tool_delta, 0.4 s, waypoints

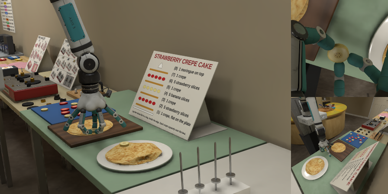R -212 492 1384, -1 100 0, 3 0 -100, 29, tips 0 -25 133, 105 -34 135, 12 17 133, -13 17 132, -105 -34 135. Base. Camera 544, -2 26 97, 100 6 0

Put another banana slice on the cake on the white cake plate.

R562602501500501496498t500502499i500500500m499499499r501499500l501500501
